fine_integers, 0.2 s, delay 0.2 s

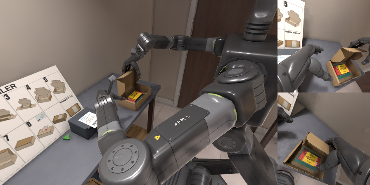R 509 -45 962, -13 0 -99, 99 0 -13, 83, tips 15 -2 124, 21 96 125, 4 96 125, -12 96 122, -28 96 107. L 507 140 933, -1 -85 -53, -100 1 1, 96, tips 15 12 123, 21 -106 124, 4 -106 125, -12 -107 121, -28 -104 102. Base. Camera 97 631 1364, 40 -74 -55, -88 -48 1
50945,-4521,96229,-21528,-21546,1490,8271,1496,-168,12403,2095,9601,12522,418,9604,12498,-1226,9571,12174,-2756,9620,10650,50658,14007,93302,16021,-16049,8814,9600,1519,1211,12275,2090,-10593,12413,418,-10635,12543,-1245,-10691,12145,-2813,-10417,10235,0,0,0

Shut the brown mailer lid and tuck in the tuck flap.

49642,-4504,94768,-21340,-21364,1795,8219,1479,-200,12398,2090,9577,12531,387,9593,12510,-1230,9551,12176,-2768,9630,10649,50660,14021,93306,16027,-16058,8813,9600,1525,1220,12273,2081,-10523,12369,426,-10661,12467,-1235,-10634,12166,-2841,-10477,10167,-1,11,2
